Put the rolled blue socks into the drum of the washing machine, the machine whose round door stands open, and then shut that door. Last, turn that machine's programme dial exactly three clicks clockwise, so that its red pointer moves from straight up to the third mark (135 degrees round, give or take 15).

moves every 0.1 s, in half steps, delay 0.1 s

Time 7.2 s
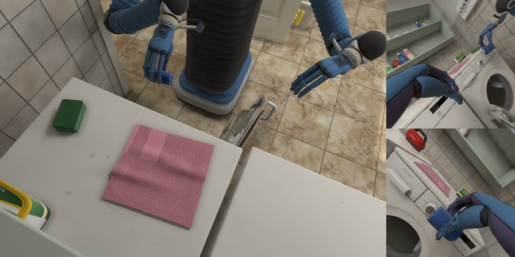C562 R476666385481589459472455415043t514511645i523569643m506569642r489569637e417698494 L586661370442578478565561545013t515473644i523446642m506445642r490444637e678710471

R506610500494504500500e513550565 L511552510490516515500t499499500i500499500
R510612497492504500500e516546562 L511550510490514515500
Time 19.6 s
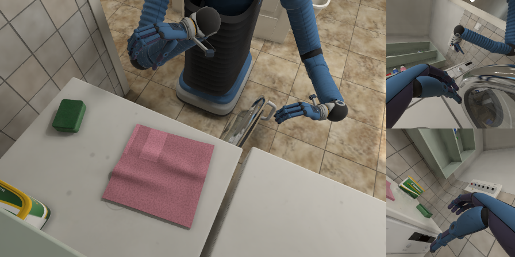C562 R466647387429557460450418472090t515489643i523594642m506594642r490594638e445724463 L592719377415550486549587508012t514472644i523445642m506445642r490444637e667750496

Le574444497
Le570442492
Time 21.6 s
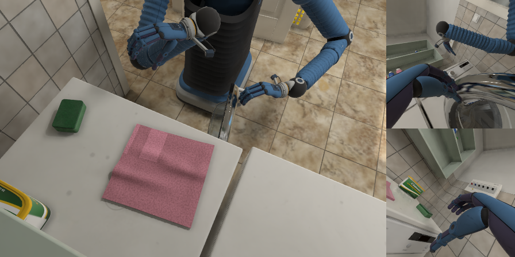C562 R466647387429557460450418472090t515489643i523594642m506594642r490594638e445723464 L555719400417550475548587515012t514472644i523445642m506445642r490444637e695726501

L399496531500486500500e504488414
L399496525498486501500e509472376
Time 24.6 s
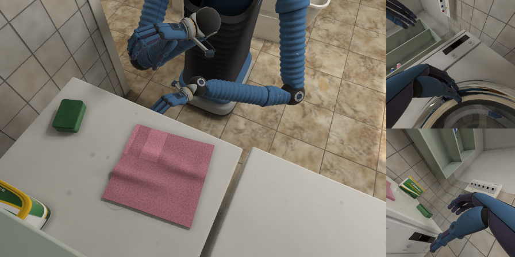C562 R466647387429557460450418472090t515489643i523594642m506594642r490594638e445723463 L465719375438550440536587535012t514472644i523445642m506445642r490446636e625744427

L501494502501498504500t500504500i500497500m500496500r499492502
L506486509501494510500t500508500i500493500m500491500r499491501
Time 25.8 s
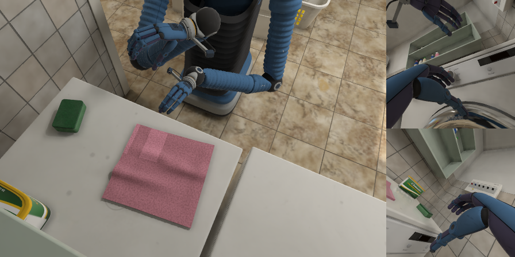C562 R466647387429557460450418472090t515489643i523594642m506594642r490594638e445723463 L475701377438523425479587544078t515505642i523412642m506412642r489411637e611763460

L510462489504480532500e452504506
L509458487504480532500e459496480
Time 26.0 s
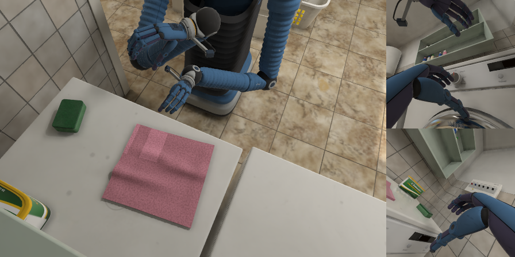C562 R466647387429557460450418472090t515489643i523594642m506594642r490594638e445723463 L476697376440517422466583544081t515507641i523410642m506411642r489409637e605764464

L509458485504482532500e461492469
L507460486504482532500e460490465
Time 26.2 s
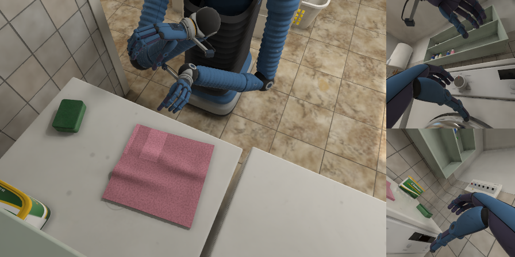C562 R466647387429557460450418472090t515489643i523594642m506594642r490594638e445723463 L478693374444511418453577543081t515507641i523410642m506411642r489409637e600764462

L507460488504482532500e459486463
L507460488504482532500e459484461
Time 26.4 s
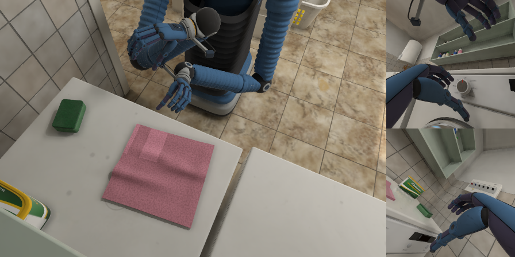C562 R466647387429557460450418472090t515489643i523594642m506594642r490594638e445724463 L479689372448506415442570540081t515507641i523410642m506411642r489409637e596763459

L506466490505484526500e465484462
L504476491503490518500e475486469
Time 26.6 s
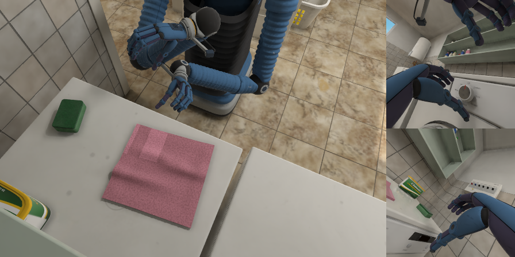C562 R466647387429557460450418472090t515489643i523594642m506594642r490594638e445723463 L480685370453502412432562538081t515507641i523410642m506411642r489409637e592761454

L501484496501494510500e486490479
Le495496489
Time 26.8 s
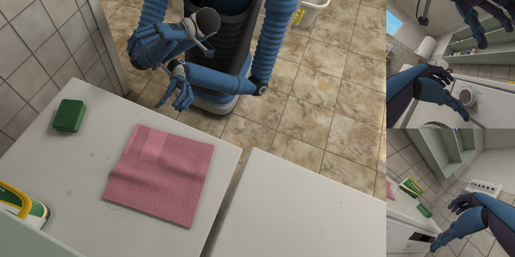C562 R466647387429557460450418472090t515489643i523594642m506594642r490594638e445723463 L481683369456500410427558536081t515507641i523410642m506411642r489409637e589760451

L501494502
hold
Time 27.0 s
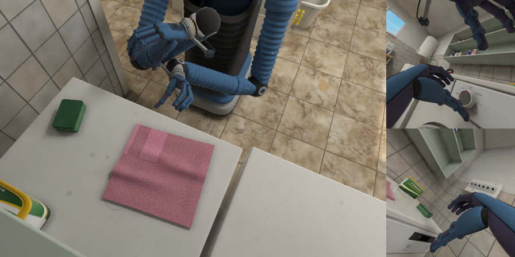C562 R466647387429557460450418472090t515489643i523594642m506594642r490594638e445723463 L480682369457500410426558535081t515507641i523410642m506411642r489409637e589759450

hold
L490496486t500497501i500503500m500503500r500503500e502486468
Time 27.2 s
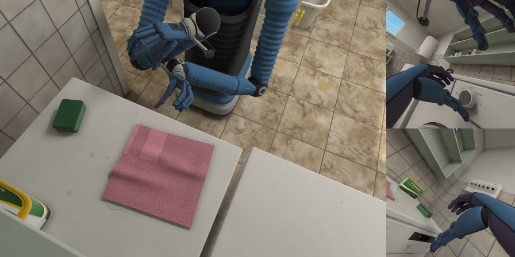C562 R466647387429557460450418472090t515489643i523594642m506594642r490594638e445723463 L481682369457500410426558535081t515507641i523410642m506411642r489409637e589759450

L482496470t500495501i500505500m500505500r500505500e501472440
L479496458i500505500m500505500r500505500e493472444
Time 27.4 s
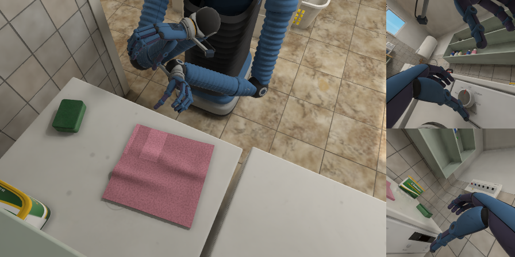C562 R466647387429557460450418472090t515489643i523594642m506594642r490594638e445723463 L479682367457500410426558535078t515506642i523412642m506412642r489411637e589758447

L477498459t500496501i500505500m500505500r500505500e485482467
L481496468t500495501i500505500m500505500r500505500e483490482
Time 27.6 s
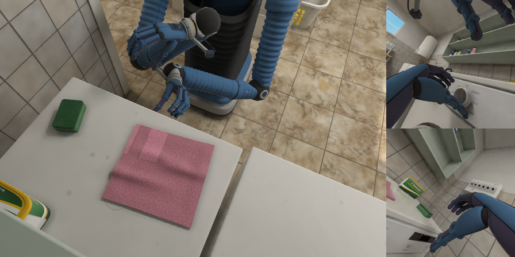C562 R466647387429557460450418472090t515489643i523594642m506594642r490594638e445723463 L477683362457500410426558535072t515502642i523415642m506416642r489414637e589755441

L489494480i500505500m500505500r500505500e489492489
L496498493t500496500i500505500m500505500r500505500
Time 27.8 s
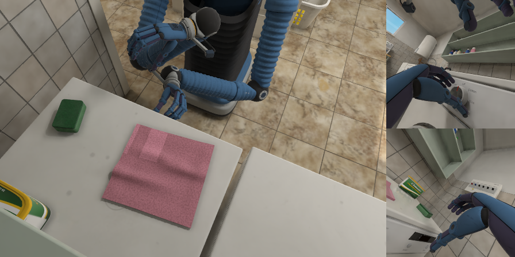C562 R466647387429557460450418472090t515489643i523594642m506594642r490594638e445723463 L475682359457500410426558535065t515499643i523419642m506419642r489418637e587754439

Lt500496500i500505500m500505500r500505500
Lt500495500i500505500m500505500r500505500
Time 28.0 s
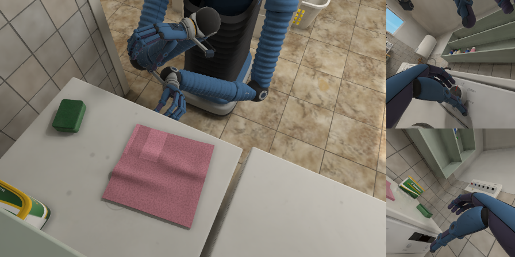C562 R466647387429557460450418472090t515489643i523594642m506594642r490594638e445723463 L475682358457500410426558535060t515497643i523422642m506422642r489421637e586753438

Lt500495501i500505500m500505500r500505500
Lt500495500i500505500m500505500r500505500
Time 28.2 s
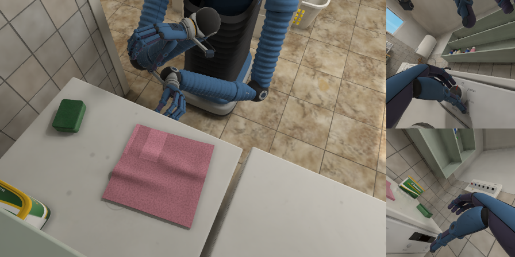C562 R466647387429557460450418472090t515489643i523594642m506594642r490594638e445723463 L475682358457500410426558535052t515493644i523425642m506425642r489424638e586754438

Lt500495500i500505500m500505500r500505500
Lt499500500i500505500m500499500r500505500
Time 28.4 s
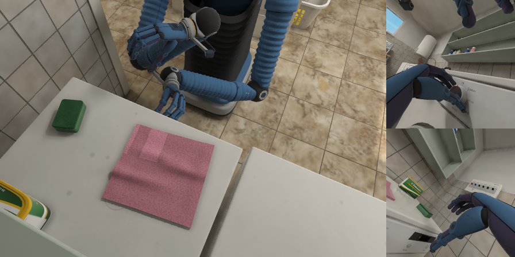C562 R466647387429557460450418472090t515489643i523594642m506594642r490594638e445723463 L475682358457500410426558535048t515491644i523428642m506427642r489427637e586754438

Lt500493501i500505499m500502499r500505500
Lt500483502i499509497m500505498r500503500
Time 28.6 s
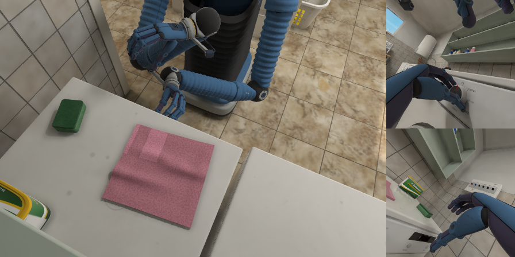C562 R466647387429557460450418472090t515489643i523594642m506594642r490594638e445723463 L475682358457500410426558535048t515491644i523429643m506427642r489431637e586754438

Lt501473502i498513496m500508498
hold
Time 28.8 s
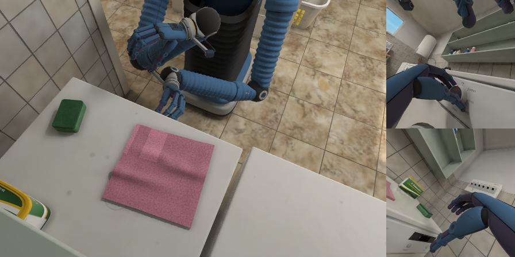C562 R466647387429557460450418472090t515489643i523594642m506594642r490594638e445723463 L475682358457500410426558535046t515489644i523429642m506428642r489433637e586754438

Li499514497m500508498r500501500
L500496500499500498500i499514496
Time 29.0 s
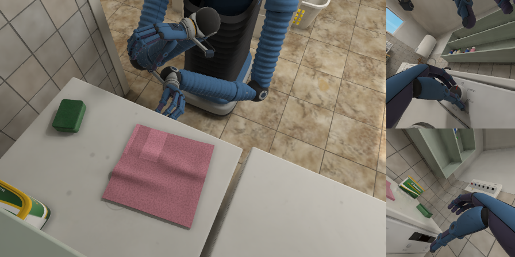C562 R466647387429557460450418472090t515489643i523594642m506594642r490594638e445723463 L475682359456500410426558536044t514488645i523429642m506428642r489433637e586754438

L500496500492500486500
L500494500486500471500
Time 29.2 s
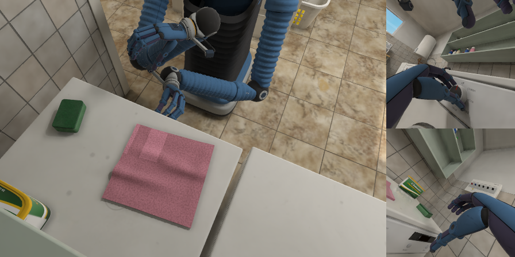C562 R466647387429557460450418472090t515489643i523594642m506594642r490594638e445723463 L475682359456500410427559535044t514488645i524429642m506428642r489434637e587754438

L502494499479500458500e555478457
L502494499475500451500
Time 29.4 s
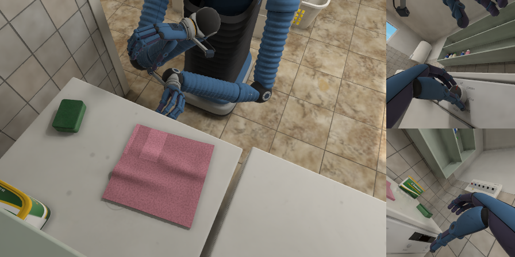C562 R466647387429557460450418472090t515489643i523594642m506594642r490594638e445723463 L475683359456501410436570532044t514488645i524429642m506428642r489434637e590753436

L500494500470500442500t503476501e577462440
L500494500466500433500
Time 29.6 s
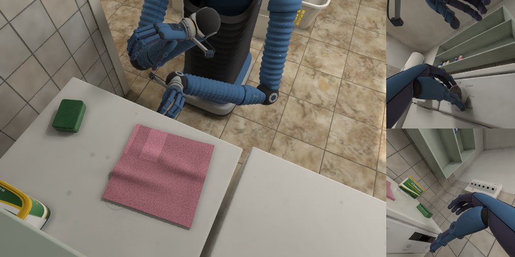C562 R466647387429557460450418472090t515489643i523594642m506594642r490594638e445723463 L475683359457500410450583524044t514488645i524430642m506428642r489434637e597750431

L500494500461500423500e597438429
L500492500459502416500
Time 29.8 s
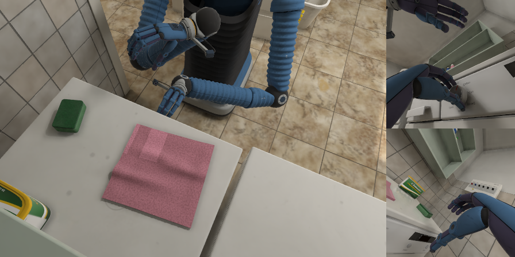C562 R466647387429557460450418472090t515489643i523594642m506594642r490594638e445723463 L475683359457500410473596513044t514488645i524430642m506428642r489434637e606745425

L500492500456502410500e601412422
L498492501455502406500e595400421
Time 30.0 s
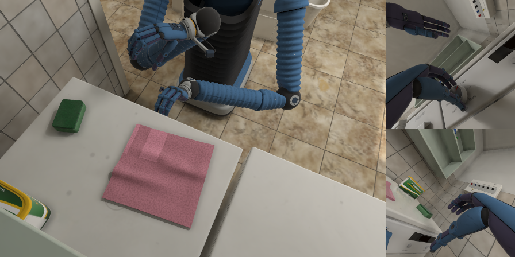C562 R466647387429557460450418472090t515489643i523594642m506594642r490594638e445723463 L475683359457501410505600498044t515489645i523430642m506429642r489434637e616738417

L498492501455502406500e585390422
L498492501456502410500e573378423
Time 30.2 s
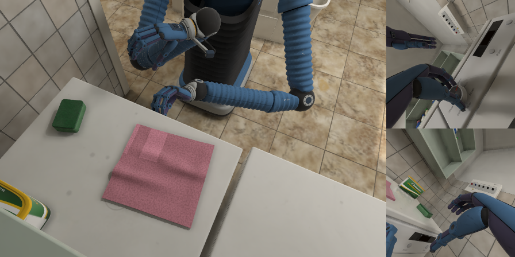C562 R466647387428557460450418472090t515489643i523594642m506594642r490594638e445723463 L475683359458501409538591483044t514489645i523430642m506429642r489434637e626728409

L498492501460504420500t504475500i498511497e558372423
L499492502464504427500
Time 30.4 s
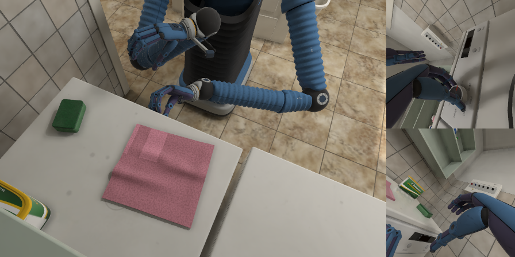C562 R466647387428557460450418472090t515489643i523594642m506594642r490594638e445723463 L475683358458500409564571470044t515489645i523431642m506429642r489434637e634716401

L497492503469502436500
L497492503475502445500
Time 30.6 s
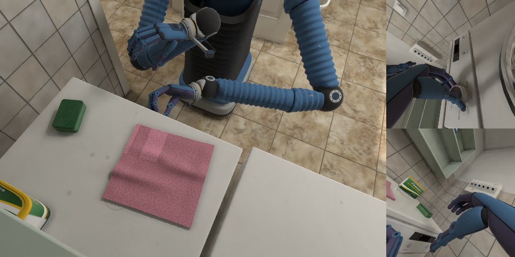C562 R466647387428557460450418472090t515489643i523594642m506594642r490594638e445724463 L475683358457499410579549462044t516489644i523430642m505429642r489434637e638703394

L496492501479502452500t501475501m500506498
L496492501483502459500
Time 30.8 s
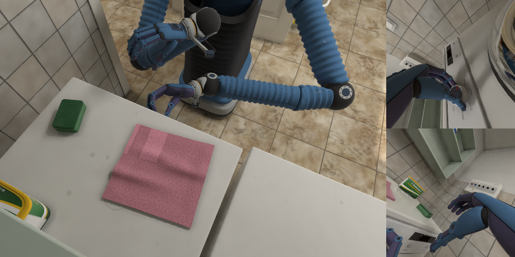C562 R466647387428557460450418472090t515489643i523594642m506594642r490594638e445724463 L475683358457499410586530459044t517489644i523430642m505429642r489434637e640690388

L496492501489502476500
hold
